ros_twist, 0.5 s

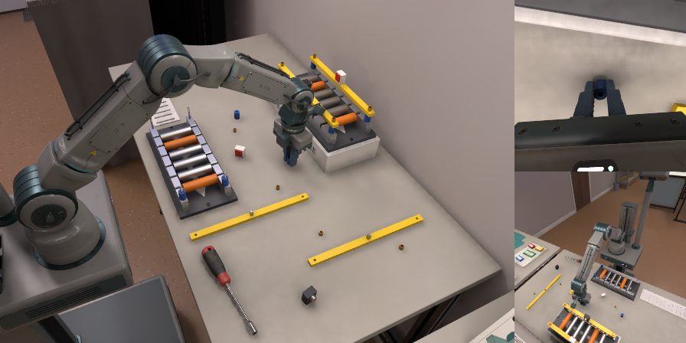R 672 32 20, 0 0 -100, 23 -97 0, 16. Base. Camera 234 -697 843, 29 63 -72, 91 -41 1

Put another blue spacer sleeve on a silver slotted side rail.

twist: {linear: {x: -0.136, y: 0.169, z: 0.118}, angular: {x: 0.00, y: 0.00, z: 0.00}}
gripper: {position: 0.000}
cmd_vel: {linear: {x: 0.000, y: 0.000}, angular: {z: 0.000}}
